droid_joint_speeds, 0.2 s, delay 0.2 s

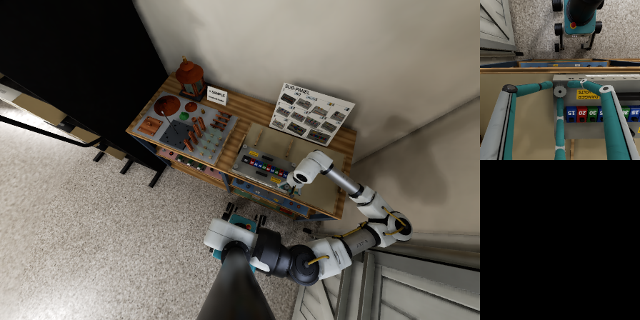R joints 84 56 -78 128 -92 96 -166, 366 -162 89, 0 0 -100, 54 84 1, 37, tips 0 -25 199, 22 13 200, -22 13 200. Torso joints 309. Base. Camera 89 12 989, 35 14 -93, 36 -93 -1

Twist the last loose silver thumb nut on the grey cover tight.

[0.01, -0.03, -0.01, -0.01, -0.02, 0.03, 0.06, 0.86, 0.000, 0.038, 0.000, -0.039, -0.020, 0.000, 0.036, -0.026, 0.000, 0.000, 0.000, 0.000, 0.00]
